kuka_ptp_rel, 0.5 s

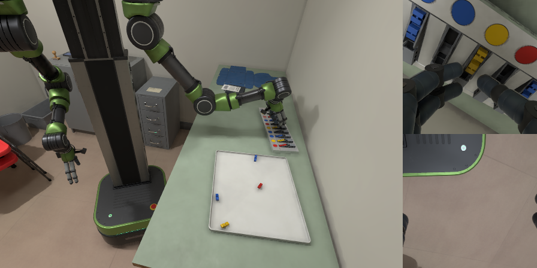R joints -4 -46 121 0 -105 -2, 116 -214 652, 15 3 -99, 98 9 15, 126, tips 0 -75 146, 12 74 147, -12 74 147. L joints 74 33 78 -34 -104 -69, 208 839 869, 16 35 -92, -97 -11 -21, 14, tips 0 16 145, 12 -16 147, -12 -15 146. Torso joints 557. Base. Camera 960 204 1476, -76 22 -62, 25 97 3

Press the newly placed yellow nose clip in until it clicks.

L: PTP_REL {A1 -1.75, A2 -2.24, A3 3.10, A4 -5.88, A5 7.67, A6 -19.91}
L: GRIP(14.3)
